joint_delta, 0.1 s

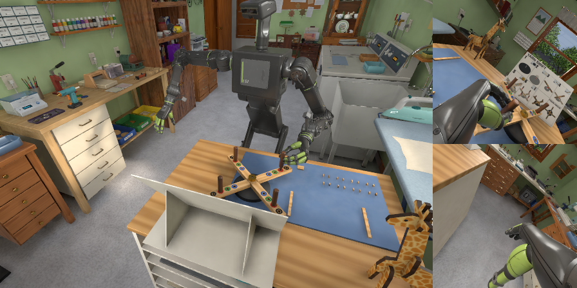R joints 63 91 -92 117 -134 34 -131, 395 -415 863, 0 0 -100, 100 0 0, 96, tips 15 -12 123, 21 106 124, 4 106 125, -13 107 122, -28 104 102. L joints -20 28 14 124 25 -29 87, 463 310 957, 73 -62 -27, -65 -76 0, 13, tips 15 -32 124, 24 -60 125, 6 -59 125, -10 -43 56, -22 -42 51. Torso joints 438. Base. Camera 1193 465 1503, -69 -46 -56, -54 84 -3

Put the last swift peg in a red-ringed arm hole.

Rt500500500 L500497498497498504498487t501490497i499505498m499505498r500500500l500500500 B500500500
